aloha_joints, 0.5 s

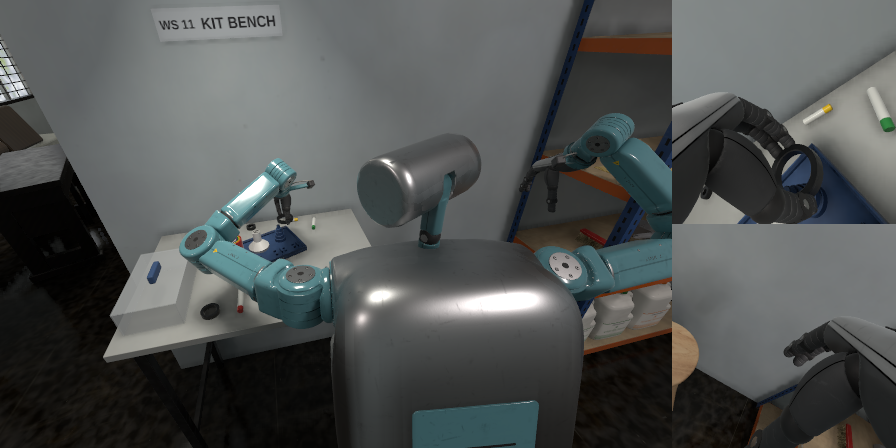R joints 134 89 -62 125 -81 103 -143, 414 -386 223, 0 0 -100, 100 0 0, 96, tips 15 -12 123, 21 106 124, 4 106 125. L joints 103 57 -62 106 58 -96 62, 621 327 98, 0 -1 -100, -93 -37 0, 49, tips 15 -13 124, 24 -77 125, 6 -77 125. Torso joints 105. Base. Camera -272 187 616, 85 -3 -53, -6 -100 -4
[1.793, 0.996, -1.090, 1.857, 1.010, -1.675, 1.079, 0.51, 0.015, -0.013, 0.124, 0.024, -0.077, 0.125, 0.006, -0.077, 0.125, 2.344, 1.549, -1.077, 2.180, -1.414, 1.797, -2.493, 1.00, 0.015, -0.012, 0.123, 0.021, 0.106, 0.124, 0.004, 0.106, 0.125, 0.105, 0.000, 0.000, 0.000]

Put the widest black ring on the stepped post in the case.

[1.746, 1.082, -1.126, 1.909, 0.982, -1.624, 1.142, 0.36, 0.015, -0.021, 0.123, 0.023, -0.072, 0.124, 0.006, -0.073, 0.124, 2.348, 1.546, -1.073, 2.177, -1.412, 1.803, -2.493, 1.00, 0.015, -0.012, 0.123, 0.021, 0.106, 0.124, 0.004, 0.106, 0.125, 0.103, 0.000, 0.000, 0.000]
